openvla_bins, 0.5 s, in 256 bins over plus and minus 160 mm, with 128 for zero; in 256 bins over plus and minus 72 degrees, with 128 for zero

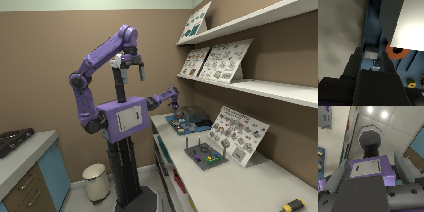R -126 -133 737, 9 95 30, -71 27 -65, 94. L 203 95 1781, 8 95 30, 21 28 -94, 40. Base. Camera 682, -8 -95 -30

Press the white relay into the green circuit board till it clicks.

128 128 128 128 128 128 255 128 129 128 128 128 128 1 128 128 128
